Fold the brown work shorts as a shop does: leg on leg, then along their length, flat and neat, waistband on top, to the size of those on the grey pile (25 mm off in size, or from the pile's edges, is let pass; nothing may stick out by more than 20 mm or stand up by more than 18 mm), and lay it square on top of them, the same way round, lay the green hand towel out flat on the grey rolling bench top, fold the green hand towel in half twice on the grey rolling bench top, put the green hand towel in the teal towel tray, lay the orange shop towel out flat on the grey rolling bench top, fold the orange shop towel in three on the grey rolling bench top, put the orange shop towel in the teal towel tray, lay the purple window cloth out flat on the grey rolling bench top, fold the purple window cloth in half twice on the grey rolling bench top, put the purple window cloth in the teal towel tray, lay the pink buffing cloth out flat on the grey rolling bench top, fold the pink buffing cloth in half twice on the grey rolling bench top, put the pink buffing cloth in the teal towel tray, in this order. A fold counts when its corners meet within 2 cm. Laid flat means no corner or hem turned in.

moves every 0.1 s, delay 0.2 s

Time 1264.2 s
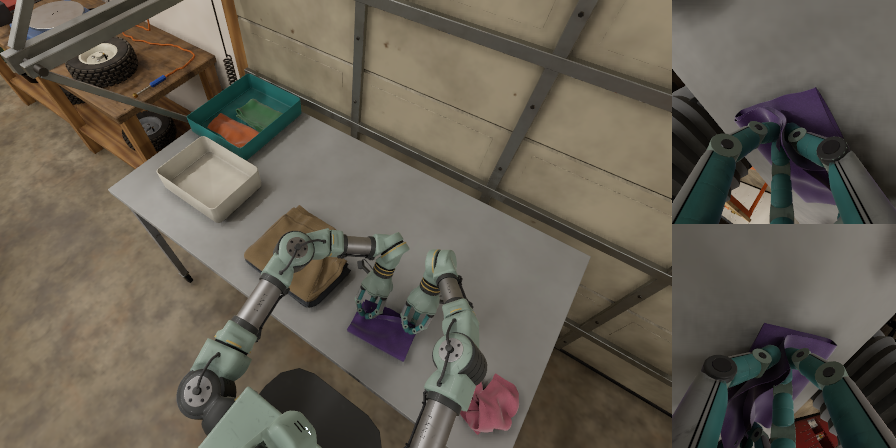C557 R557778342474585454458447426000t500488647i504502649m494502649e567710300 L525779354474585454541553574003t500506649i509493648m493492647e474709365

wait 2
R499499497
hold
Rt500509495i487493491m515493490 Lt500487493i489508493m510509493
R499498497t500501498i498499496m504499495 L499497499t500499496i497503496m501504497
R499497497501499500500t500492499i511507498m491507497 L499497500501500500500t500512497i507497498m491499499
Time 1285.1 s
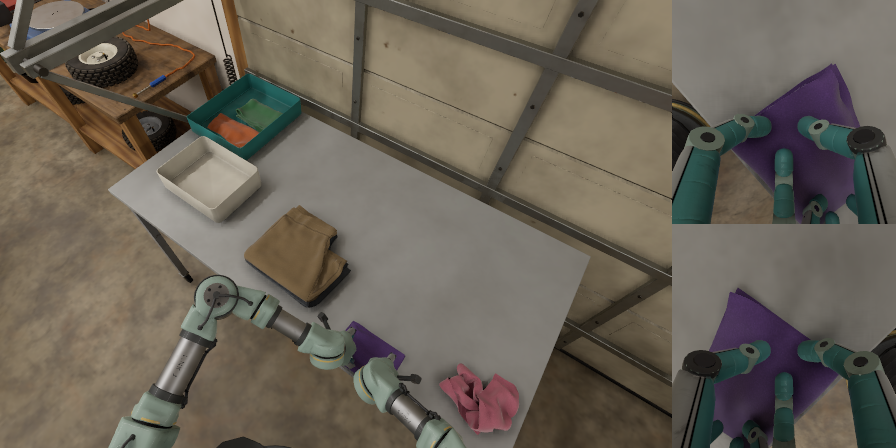C557 R535781309519594528447534422030t500477647i520512646m480512647e562699240 L508781327520594529553465578030t500523647i520489646m480489646e434701331

R491500487500502500500 L492500489
R492500488 L493500491
R494501490 L494500492500501501500i502495501
R496501493
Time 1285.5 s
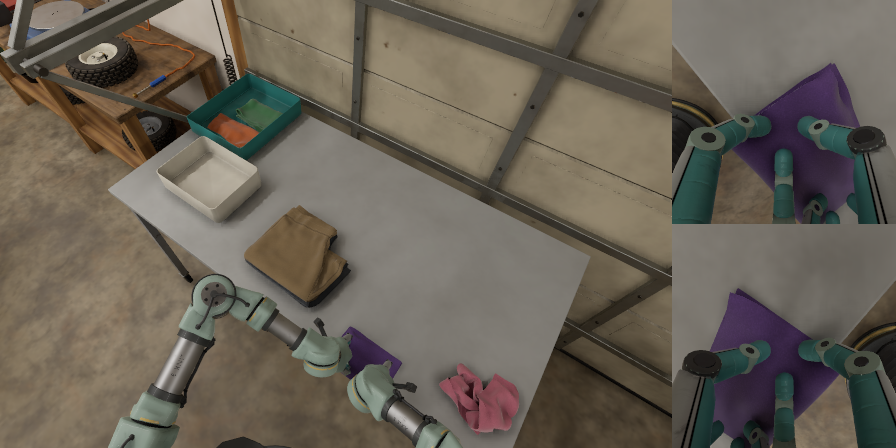C557 R532781305520594528445534424030t500477647i520512647m480512647e562698239 L505781323520594528554465577030t500523647i520489647m480488646e433700331

Ri500501500
hold
L499501499
Li502497501
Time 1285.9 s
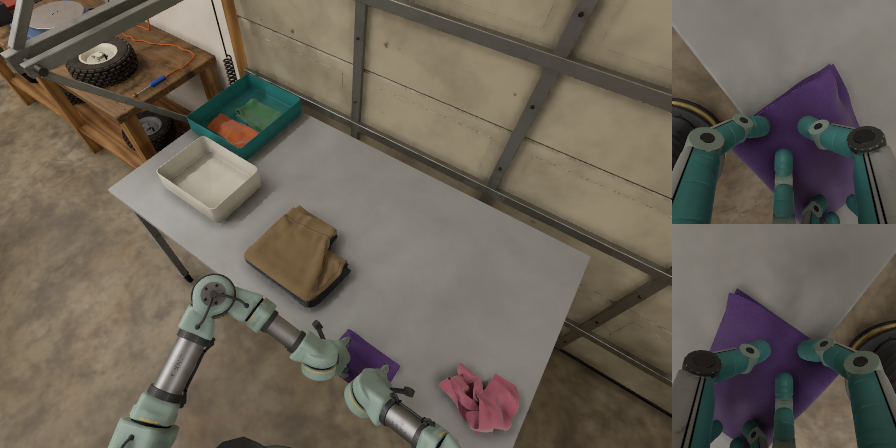C557 R531781303520594528445534424030t500477647i520512646m480511647e562698239 L505781322520594528555466576030t500523647i520488647m480488646e433700331

R500500499
R500499499 L499499499
R500497499 L499497499
R499493499 L499494498
R499489499i500500501 L499491498
R496487495501501499500i500499500m500500499 L496489495501500498500i501499500
R491488487503501497500m501498499 L490488490503500496500i499502499
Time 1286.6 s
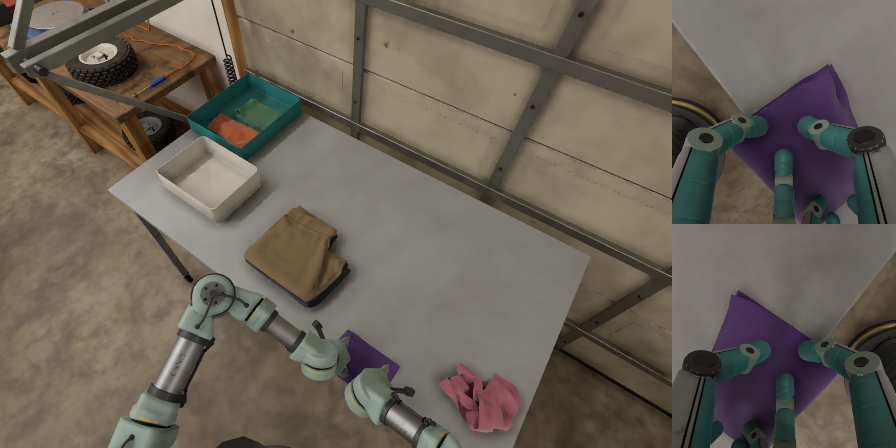C557 R531779303520594528445534424031t500477647i520513647m479513647e562696238 L504780321519594528555466576032t500523647i521486647m480488646e433699331

R485491478506500496500 L484489483505500495500i498503499
R481494472507500495500 L479493477506500495500
R481499471507500495500 L479499475507500495500
R483504475506500495500 L483506477506500495500
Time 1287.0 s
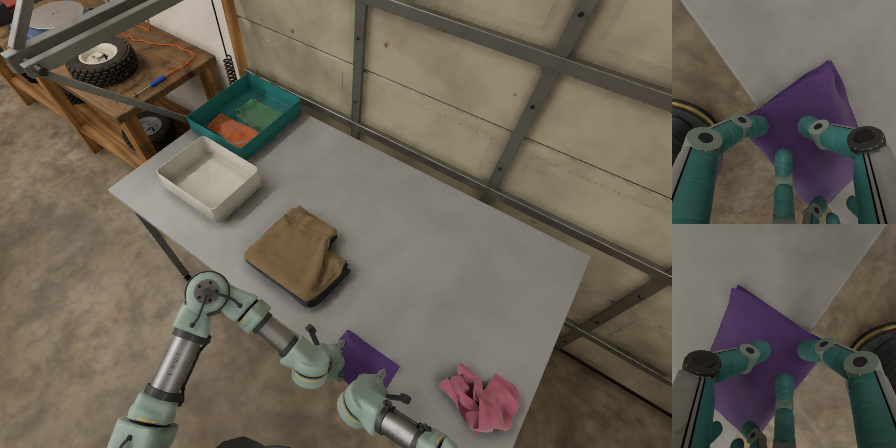C557 R527776297524591533446541426030t500477647i520512647m480512646e562693237 L500776316524591533553459574031t500523647i520488647m480488646e430696331

R487508482505500496500 L488510482505500496500
R491509488504500497500 L491510487504500497500
R495508493 L494507492
hold
